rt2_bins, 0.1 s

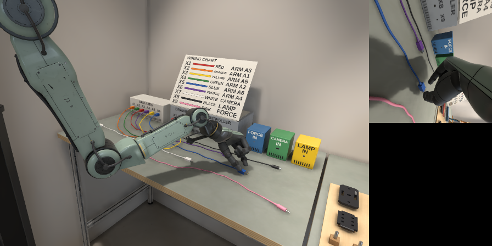R 700 78 38, 38 -54 -75, 82 57 1, 14, tips 20 33 149, 21 79 150, 8 53 89, -13 48 80. Base. Camera 278 -614 493, 24 90 -36, 97 -24 4

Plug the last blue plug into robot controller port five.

0 127 128 124 126 128 129 225 128 128 128 128 128 128 128 128 128 128 128 128 128 128 128
